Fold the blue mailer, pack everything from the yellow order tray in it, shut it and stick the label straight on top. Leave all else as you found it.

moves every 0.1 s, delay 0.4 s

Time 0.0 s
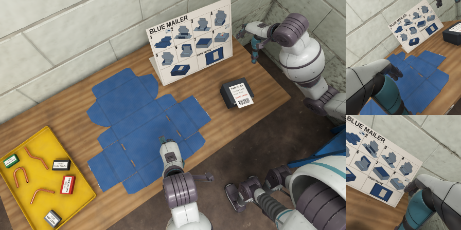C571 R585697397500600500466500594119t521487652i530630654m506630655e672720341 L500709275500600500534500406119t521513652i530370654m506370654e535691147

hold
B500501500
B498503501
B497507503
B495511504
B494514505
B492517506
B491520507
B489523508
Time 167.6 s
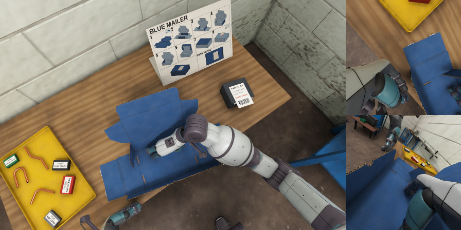C571 R493740289496600506405498470119t522489651i530630653m506630654e614730259 L463730230576541551542410509004t521454653i530430655m506430654e426671090

Rm501499501
hold
hold
hold
Rm500499501
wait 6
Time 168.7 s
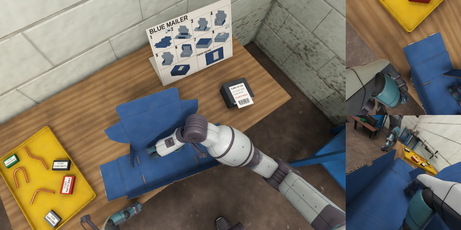C571 R493740289496600506405498470119t522489651i530630653m506630655e614730259 L463730230576541551542410509003t521454653i530430654m506430654e426671090

Rm500500501
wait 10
Rm501500500
hold
L498502503
L493503508
L489504513499501500500
L488503516499502501500
L489501517498503503500
Rm500501500 L490499518498505505500
L493497519497506505500
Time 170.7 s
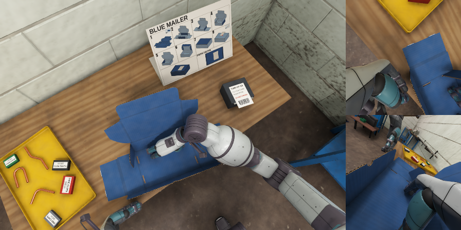C571 R493740289496600506405498470119t522489651i530630653m506630654e614730259 L461731232576541551542410510003t521454653i530430654m506430654e426675093

L495498519495505504500i500499500
L498498520494503504500
L500498521493503504500
L502499521492502503500
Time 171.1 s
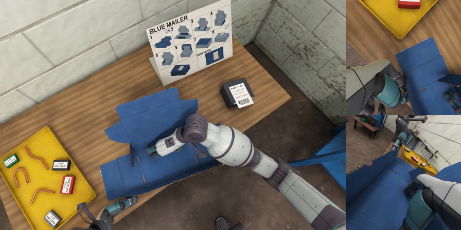C571 R493740289496600506405498470119t522489651i530630653m506630654e614730259 L457731238577546545547412509003t521454653i530431654m506430654e425681103

L505499521492501503500t501501500
L508500520492502504500
L511500519494504505500t502502500
Rm500500501 L513501517495505506500t502502500
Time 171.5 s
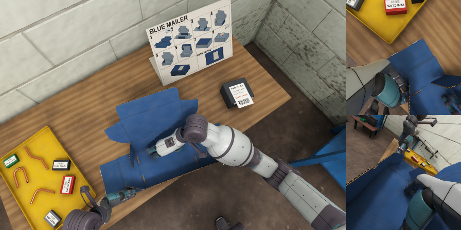C571 R493740289496600507405498470119t522489651i530630653m506630654e614730259 L456730245576553537552415514003t521453653i530430654m506430654e424686113

L515502516496506507500e500502531
L516502514497507508500t501503501
L516503510498506508500
L517504507498505508500
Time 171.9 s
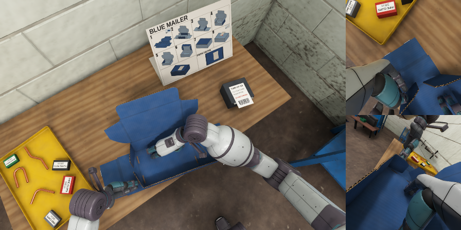C571 R493740289496600506405498470119t522489651i530630653m506630654e614730259 L459730253575560529557420520003t521453653i530429654m506430654e424690129

L516503507498505508500
L514502506498505506500
L508502503
Lt499501500
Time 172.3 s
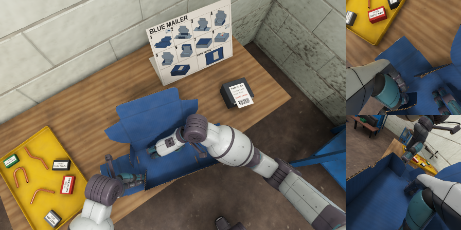C571 R493740289496600506405498470119t522489651i530630653m506630655e614730259 L465731258570569519567428518005t522455653i530429654m506430654e425691141

L499501500500500500500
Lt499500500
hold
hold
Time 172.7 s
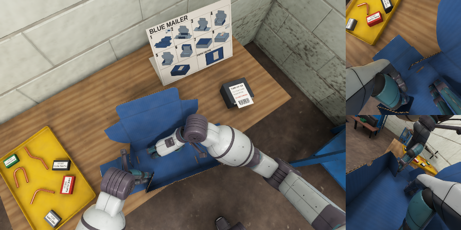C571 R493740289496600506405498470119t522489651i530630653m506630655e614730259 L471732260564575513574434515005t522455653i530429654m506430654e426692148

Lt499499500
hold
hold
hold
hold
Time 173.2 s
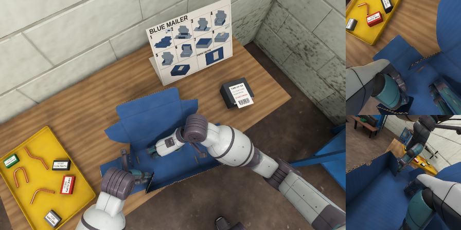C571 R493740289496600506405498470119t522489651i530630653m506630655e614730259 L470732260564575513574434515005t522455653i530429654m506430654e426692148

hold
hold
hold
hold
hold
hold
hold
Rm500501500
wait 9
Rm501500500
hold
hold
hold
hold
Rm500500501
hold
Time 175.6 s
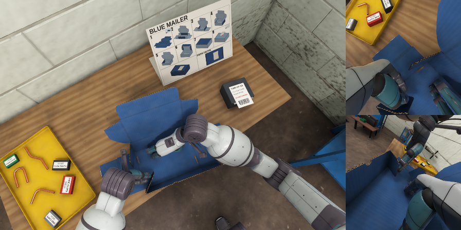C571 R493740289496600506405498470119t522489651i530630653m506631654e614730259 L470732260564575513574434515004t521454653i530429654m506430654e426692147

hold
hold
Lt500501500
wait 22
Lt500501501
hold
hold
hold
hold
Rm500500501
L499501501
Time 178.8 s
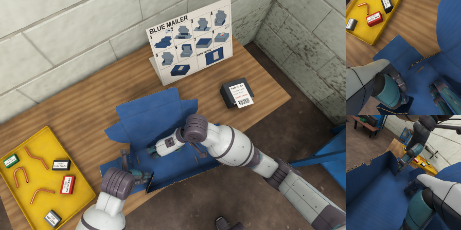C571 R493740289496600506405498470119t522489651i530630653m506630654e614730259 L470732260564575513574434515004t521455654i530429654m506430654e426692147

L492500499502500499500t500500499
L483498497504500498500
L478496496506500498500
L477496496506500498500t500501500m500499500
L477496494507501499500
L476494493508503500500t500502500i500499500m500498500
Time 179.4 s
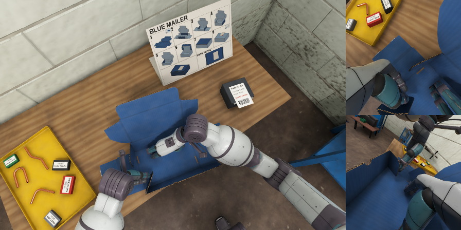C571 R493740289496600506405498470119t522489651i530630653m506630655e614730259 L467731259565574515573433513004t522454653i530429654m506430654e425691144

L476490491510506502500
L476487489512509504500t500502500i500498500m500498500
R499504499504500498500 L477485487513510506500
R499501499508499497500m500500499 L479486485513511506500t500502500i500498500m500498500e494475460
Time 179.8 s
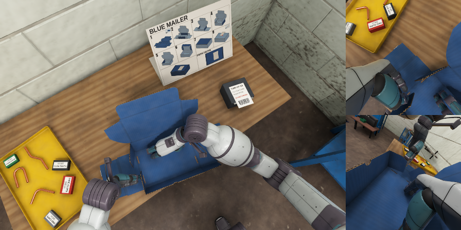C571 R493740289496600506405498470119t522489651i530630653m506630655e614730259 L457729257567571521572431504005t521455653i530429654m506429654e423688134

R498500500508497497500t499498501 L486487487513511506500t500504500i500496500m500496500
R497500502505494497500t500496501 L495489490512512505500t500502500i500498500m500498500
R497500505502491498500t500496500m500501500 L500491492512513505500t500504500i500496500m500496500
R497501507501490499500t500498500 L502491492511513506500t500502500i500498500m500499500
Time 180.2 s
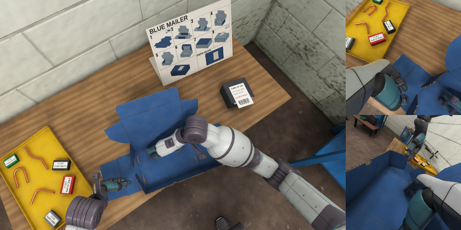C571 R493739289496599510405499470118t522491651i530630653m506630655e615730259 L449724252565572524576437484009t521457653i530428654m506427654e421682123

R497501506500489500500 L503491492511512506500t500505500i500495500m500495500
R497501506500489499500 L503490493511512505500t500502500i500498500m500499500
R497501506500489499500 L502491492511513505500t500504500i500496500m500496500
R496501505500489499500m500500501 L501491492511513506500t500502500i500498500m500499500
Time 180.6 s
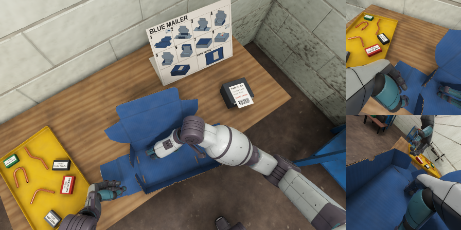C571 R492739291497599516409504459119t521486652i530630653m506630654e613727264 L447718248563574524575450457017t521461653i530423654m506423654e419672107

R496501505500490500500 L501491493511513505500t500505500i500495500m500495500
R496502505500490500500 L502491493511513505500t500501500i500499500m500498500
R496502506500489499500m500501500 L502492492511513505500t500504500i500496500m500495500
R496502505500489499500 L502492492511513505500t501502500i500499500m500498500
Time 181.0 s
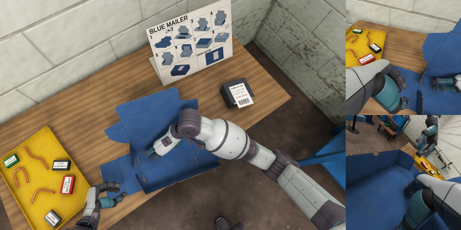C571 R491739293494599515417504444119t521487652i530630653m506630654e611723269 L447714244561576525569466436024t521464653i530420654m506420654e420665098

R495502505500489499500 L502494493512513505500t501505500i500495500m500495500
R494502504500489499500t498500500 L502497494512513504500t500502500i500499500m500499500
R493502504500489499500 L502500494511513503500t500504500i500496500m500496500
R493502505500489499500t497500500m501500500 L502501495511513503500t500502500i500498500m500499500
